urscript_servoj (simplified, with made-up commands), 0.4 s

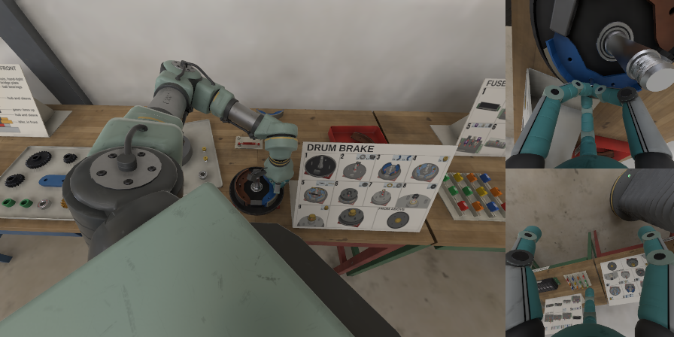R joints -10 123 25 109 -91 110 83, 363 -407 458, 0 0 -100, 0 100 0, 142, tips 0 -82 147, 71 41 147, -71 41 147. L joints 70 58 -99 124 -143 87 148, 379 267 78, 7 -1 -100, -21 98 -3, 0, tips 0 6 143, 6 2 139, -7 -9 145. Torso joints 491. Base. Head 48 54. Camera 75 53 677, 39 44 -81, 74 -67 0
right: servoj([-0.1702, 2.1386, 0.4302, 1.8953, -1.5957, 1.9261, 1.4514])
right: rq_move(0)
right: set_thumb([0.000, -0.082, 0.147])
right: set_index([0.071, 0.041, 0.147])
right: set_middle([-0.071, 0.041, 0.147])
left: servoj([1.2205, 1.0170, -1.7201, 2.1712, -2.4937, 1.5203, 2.5803])
left: rq_move(255)
left: set_thumb([0.000, 0.006, 0.143])
left: set_index([0.006, 0.002, 0.139])
left: set_middle([-0.007, -0.009, 0.145])
set_torso([0.491])
set_base([0.000, 0.000, 0.0000])
set_head([0.8364, 0.9420])

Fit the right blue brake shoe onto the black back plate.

right: servoj([-0.1709, 2.1394, 0.4311, 1.8953, -1.5951, 1.9259, 1.4521])
left: servoj([1.2313, 1.0187, -1.7496, 2.1772, -2.4982, 1.5044, 2.4675])
left: set_thumb([0.000, 0.003, 0.142])
left: set_index([0.003, 0.003, 0.138])
left: set_middle([-0.004, -0.005, 0.143])
set_base([0.000, 0.000, -0.0005])
